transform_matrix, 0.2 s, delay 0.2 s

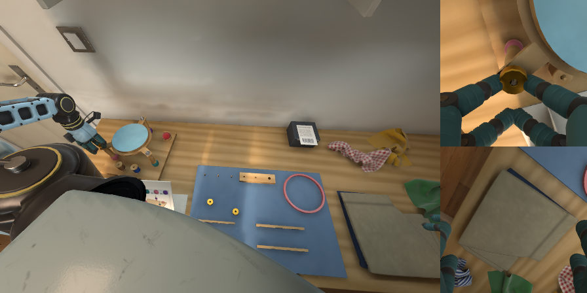R 376 -440 283, 1 0 -100, 50 87 1, 112, tips 19 -66 131, 19 66 131, -19 66 131, -19 -66 131. L 186 644 140, -9 -1 -100, 10 -100 0, 13, tips 19 14 130, 19 -15 131, -19 -4 129, -19 5 129. Base. Head 29 57. Camera 111 33 712, 47 26 -84, 48 -88 0
right matrix: -0.868 0.497 0.005 0.376 0.497 0.868 0.004 -0.440 -0.002 0.006 -1.000 0.283; gripper: 0.112; thumb: 0.019 -0.066 0.131; index: 0.019 0.066 0.131; middle: -0.019 0.066 0.131; ring: -0.019 -0.066 0.131
left matrix: 0.991 0.097 -0.089 0.186 0.097 -0.995 -0.010 0.644 -0.089 0.001 -0.996 0.140; gripper: 0.013; thumb: 0.019 0.014 0.130; index: 0.019 -0.015 0.131; middle: -0.019 -0.004 0.129; ring: -0.019 0.005 0.129
base: 0.000 0.000 0.000
head: 0.500 1.000

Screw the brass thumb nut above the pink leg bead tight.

right matrix: -0.868 0.497 0.004 0.378 0.497 0.868 0.002 -0.439 -0.002 0.004 -1.000 0.283
left matrix: 0.843 -0.533 -0.076 0.192 -0.531 -0.846 0.046 0.657 -0.089 0.002 -0.996 0.140; gripper: 0.000; thumb: 0.019 0.005 0.127; index: 0.019 0.000 0.125; middle: -0.019 0.006 0.124; ring: -0.019 -0.006 0.124
head: 0.499 0.998
